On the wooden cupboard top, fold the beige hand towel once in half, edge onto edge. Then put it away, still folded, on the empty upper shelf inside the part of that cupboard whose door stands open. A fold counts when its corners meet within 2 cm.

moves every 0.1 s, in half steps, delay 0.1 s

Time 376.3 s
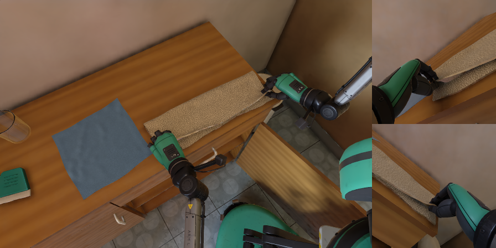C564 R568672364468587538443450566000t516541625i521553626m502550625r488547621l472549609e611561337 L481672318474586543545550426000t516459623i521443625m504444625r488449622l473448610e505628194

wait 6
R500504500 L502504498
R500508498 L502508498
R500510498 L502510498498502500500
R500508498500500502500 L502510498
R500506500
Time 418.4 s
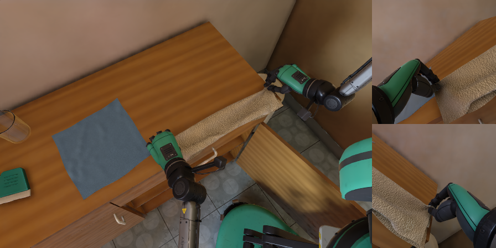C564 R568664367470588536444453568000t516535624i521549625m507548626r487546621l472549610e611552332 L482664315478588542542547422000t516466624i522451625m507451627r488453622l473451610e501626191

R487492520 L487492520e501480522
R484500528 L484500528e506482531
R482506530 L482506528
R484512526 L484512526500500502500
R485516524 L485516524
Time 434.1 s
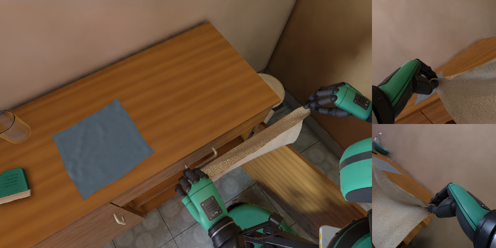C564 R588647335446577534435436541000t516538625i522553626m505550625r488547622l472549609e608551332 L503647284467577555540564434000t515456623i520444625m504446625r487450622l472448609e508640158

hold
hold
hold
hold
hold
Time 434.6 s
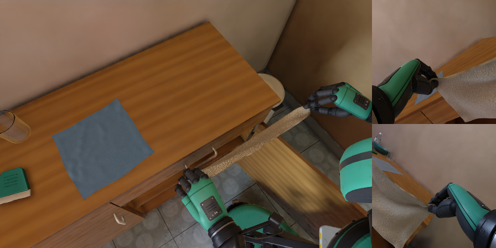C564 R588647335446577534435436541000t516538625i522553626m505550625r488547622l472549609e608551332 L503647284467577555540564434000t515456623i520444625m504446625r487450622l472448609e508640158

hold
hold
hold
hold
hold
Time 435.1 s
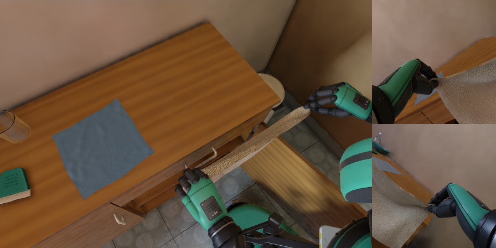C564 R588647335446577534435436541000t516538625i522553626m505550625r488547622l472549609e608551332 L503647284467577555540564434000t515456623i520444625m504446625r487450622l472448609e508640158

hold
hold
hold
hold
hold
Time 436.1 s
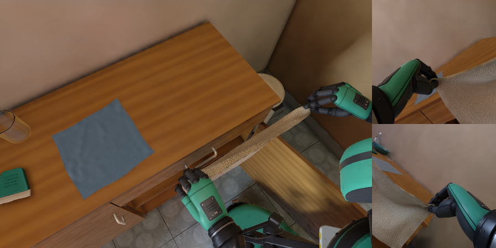C564 R588647335446577534435436541000t516538625i522553626m505550625r488547622l472549609e608551332 L503647284467577555540564434000t515456623i520444625m504446625r487450622l472448609e508640158

hold
hold
hold
hold
hold
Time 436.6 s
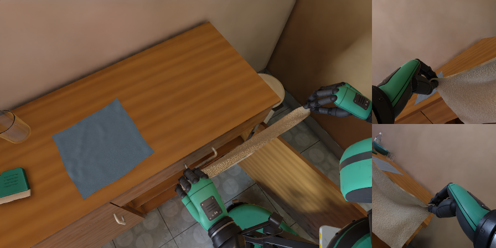C564 R588647335446577534435436541000t516538625i522553626m505550625r488547622l472549609e608551332 L503647284467577555540564434000t515456623i520444625m504446625r487450622l472448609e508640158

hold
hold
hold
hold
hold
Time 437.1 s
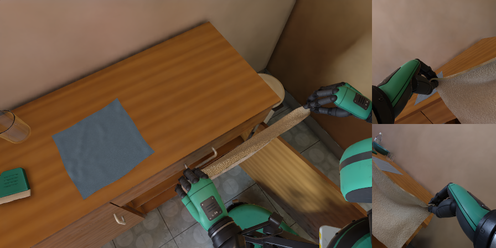C564 R588647335446577534435436541000t516538625i522553626m505550625r488547622l472549609e608551332 L503647284467577555540564434000t515456623i520444625m504446625r487450622l472448609e508640158

hold
hold
hold
hold
hold
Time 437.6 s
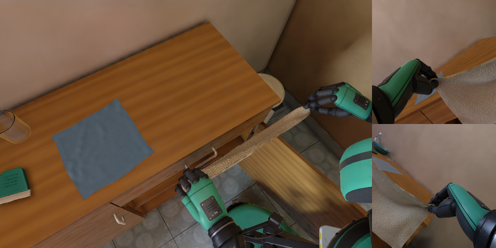C564 R588647335446577534435436541000t516538625i522553626m505550625r488547622l472549609e608551332 L503647284467577555540564434000t515456623i520444625m504446625r487450622l472448609e508640158

hold
hold
hold
hold
hold
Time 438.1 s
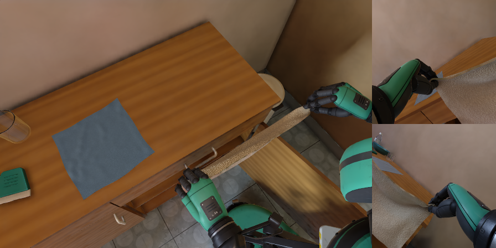C564 R588647335446577534435436541000t516538625i522553626m505550625r488547622l472549609e608551332 L503647284467577555540564434000t515456623i520444625m504446625r487450622l472448609e508640158

hold
hold
hold
hold
hold
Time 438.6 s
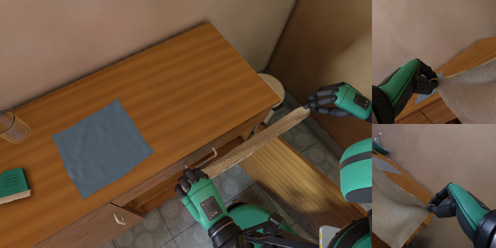C564 R588647335446577534435436541000t516538625i522553626m505550625r488547622l472549609e608551332 L503647284467577555540564434000t515456623i520444625m504446625r487450622l472448609e508640158

hold
hold
hold
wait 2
R495500507 L495498507
R490498517500502500500 L488498516
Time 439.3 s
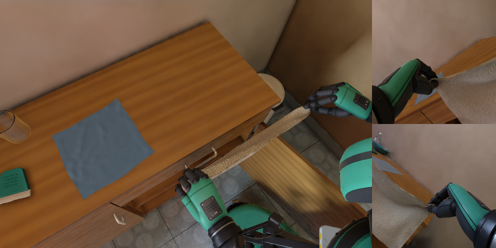C564 R588647335446577534435436541000t516538625i522553626m505550625r488547622l472549609e608551332 L503647284467577555540564434000t515456623i520444625m504446625r487450622l472448609e508640158

R480496529498506498500 L479498531498500500500
R472496541497508495500 L472496544496500497500
R465496550497508495500 L466496552496500497500
R463496551497508495500 L464496554496500497500
R464494554499510496500 L464496556496500499500e483474552
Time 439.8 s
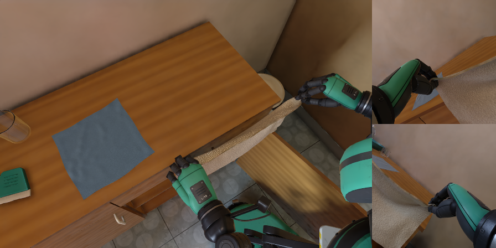C564 R582647344449579534435439545000t516538625i522553626m505550625r488547622l472549609e606545329 L497647293468578553541562433000t515456623i520444625m504446625r487450622l472448609e505638167

R464494554499510494500 L464494556496500499500e483472552
R464496554497510494500 L464494556496500497500
R462496553497510495500 L464494556496500497500
R464496556498512498500 L464494556496500497500
R466496556498514498500 L466496556
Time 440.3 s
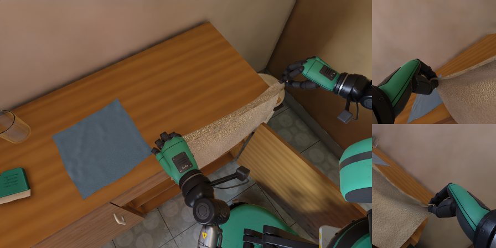C564 R573646359456582536437443552000t516538626i522553626m505550625r488547622l472549609e603540324 L487646307469581550542559431000t515456623i520444625m504446625r487450622l472448609e502632181

R466496556499514496500 L466498556498500500500e498468554
R464496554497514495500 L466498556498500500500e492450553
R466496552498512498500 L468496552e493444551
R471496546498512498500 L471496546e497448548
R476498539500510498500 L476498539500500500500e502456541
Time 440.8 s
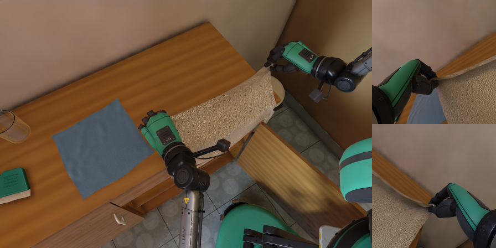C564 R563645373462584539442446561000t515538626i522553626m505550625r488547622l472549609e603538323 L478645322471582548542557429000t515456623i520444625m504446625r487450622l472448609e501621196

R481498532500508498500 L479498531e503462537
R484498526500506500500 L482498526
R487498522500506500500 L485498522500500500500
R490498517 L490498517
R495500509 L492500511
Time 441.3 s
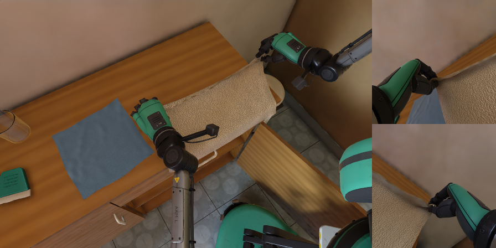C564 R558645382466585541446447565000t515538626i522553626m505550625r488547622l472549609e602540324 L473645331471583548542556429000t515456623i520444625m504446625r487450622l472448609e503613205

R497500504500502500500
hold
R500498500
hold
hold
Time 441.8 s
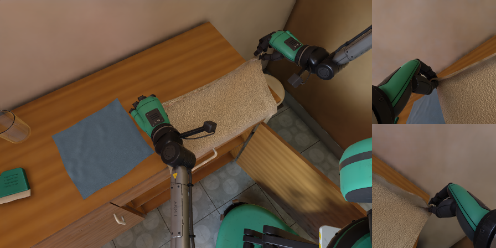C564 R558645383466585541447447566000t515538626i522553626m505550625r488547622l472549609e601540325 L472645332471583548542556429000t515456623i520444625m504446625r487450622l472448609e504613206

hold
hold
hold
hold
hold
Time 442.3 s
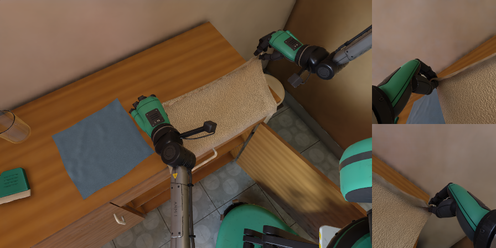C564 R558645383466585541447447566000t515538626i522553626m505550625r488547622l472549609e601540325 L472645332471583548542556429000t515456623i520444625m504446625r487450622l472448609e504613206

hold
hold
hold
hold
hold
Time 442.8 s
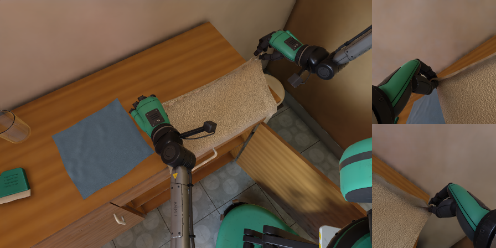C564 R558645383466585541447447566000t515538626i522553626m505550625r488547622l472549609e601540325 L472645332471583548542556429000t515456623i520444625m504446625r487450622l472448609e504613206

hold
hold
hold
hold
hold
hold
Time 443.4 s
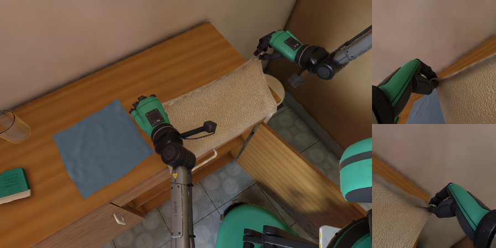C564 R558645383466585541447447566000t515538626i522553626m505550625r488547622l472549609e601540325 L472645332471583548542556429000t515456623i520444625m504446625r487450622l472448609e504613206

R498500502 L500498502
R497500506 L497498506
R495498509 L495498509502500500500
R492498511 L494498511
R492498513 L492500513502500500500
R492498513 L492498513502500502500
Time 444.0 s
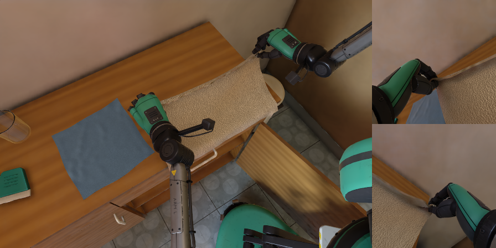C564 R556645385466585541447447566000t515538626i522553626m505550625r488547622l472549609e601540325 L471645334471582549542557429000t515456623i520444625m504446625r487450622l472448609e505613208

R494496511 L495498509
R497498508 L495498505502498500500
L497498504
L500498502502500500500
hold
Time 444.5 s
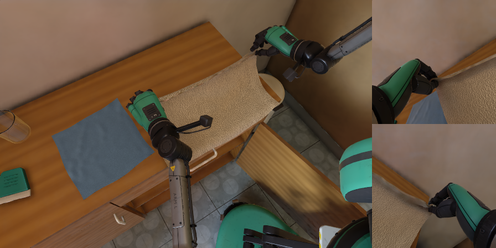C564 R555645388466585541447447566000t515538626i522553626m505550625r488547622l472549609e601541326 L470645336470581550542558430000t515456623i520444625m504446625r487450622l472448609e507612211

hold
L500500498
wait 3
R501504496 L499504496
R503510494502498498500 L499512492498500500500
R508518487 L502520484
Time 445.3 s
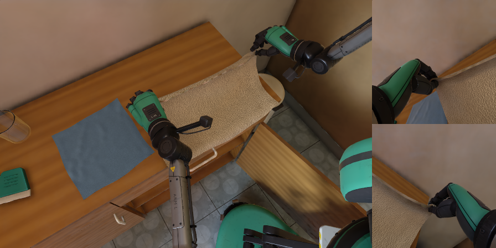C564 R555645387466585541447447566000t515538626i522553626m505550625r488547622l472549609e601541326 L470645336470581550542559431000t515456623i520444625m504446625r487450622l472448609e507613211

R511524481 L505524478498500500500
R516524472 L510524471
R519522466502498502500 L517522466
R523520463 L519520462
R523520463 L519520462e485518462
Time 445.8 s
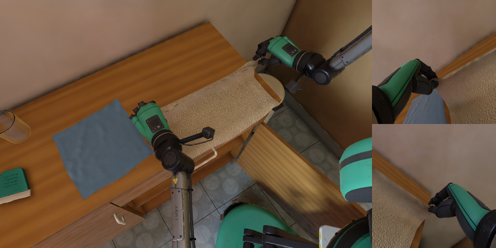C564 R558650383467584542446447565000t515538626i522553626m505550625r488547622l472549609e602544329 L471650331470582549542558430000t515456623i520444625m504446625r487450622l472448609e505618204

R523520463502498502500 L521522465
R523524463 L521524465502500500500
R523524465504496503500 L521526467
R523526465504496503500 L521526467504500503500
R523528465504496503500 L521528467504500503500
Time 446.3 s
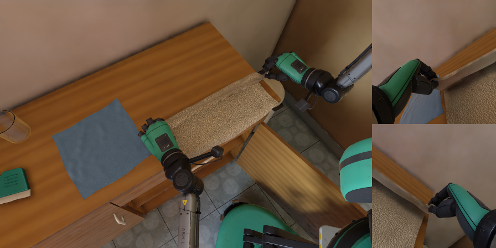C564 R564657372464583543446444562000t515538626i522553626m505550625r488547622l472549609e603549333 L477657320470581550542559431000t515456623i520444625m504446625r487450622l472448609e503625194

R523528465504498503500 L521528465504500503500
R521530467505496505500 L521528467506502503500
R521530469505496507500 L519530468508502503500
R520530471505496505500 L518532470507500505500e515534468
R518528472505496505500 L516530474505500505500
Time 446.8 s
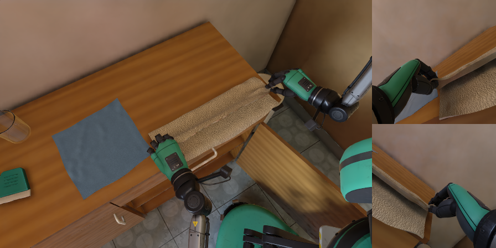C564 R570664363459579545446439558000t515538625i522553626m505550625r488547622l472549609e605560339 L483664312468578554540563434000t515456623i520444625m504446625r487450622l472448609e505635184

R513522480505496505500 L513522482506500503500
R508514487 L508514487
R505508495 L505506493502500500500
hold
hold
